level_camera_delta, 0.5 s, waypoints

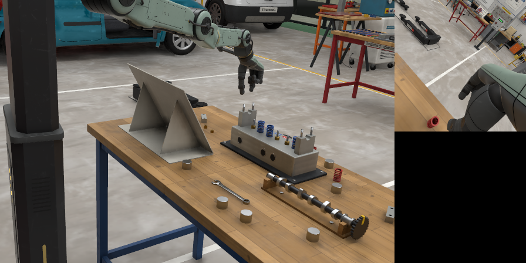R 247 514 1932, 0 100 0, 64 0 77, 30, tips 19 22 149, 19 89 150, 8 52 90, -13 48 80. Base. Camera 1549, 2 35 94, 100 -7 0

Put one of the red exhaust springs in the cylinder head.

R500625500500500500500t500500500i500499500m500500500r500500500 B500500500
